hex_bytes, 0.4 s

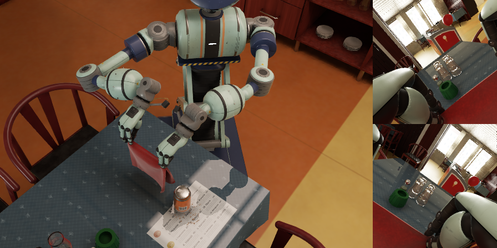R -201 1162 869, -15 97 -19, -61 -24 -76, 0, tips 16 40 125, 25 51 126, 6 50 125, -10 43 56. L -73 1162 766, -17 97 -18, 68 25 70, 0, tips 14 -38 126, 23 -49 125, 2 -47 125, -10 -43 56. Camera 1384, 1 78 63, 100 -1 0

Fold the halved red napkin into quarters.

80A8BB89E5667FC805FFF8008008008008008008008008008008008007EE73588DA937F1813FE6800800800800800800800800800800800800
